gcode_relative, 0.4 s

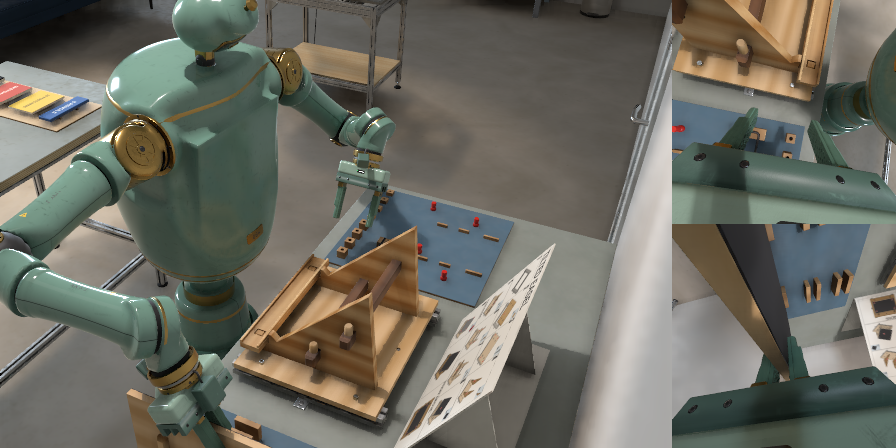R 485 -545 227, 49 4 -87, -7 100 0, 12. L 307 163 143, 4 -50 -87, -100 -8 0, 70. Base. Camera 914 -1027 1037, -40 72 -56, 87 49 2

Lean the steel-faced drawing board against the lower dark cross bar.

T1 G91 G1 X0.0 Y0.3 Z18.5 A0.0 B0.0 C0.0 S0.0
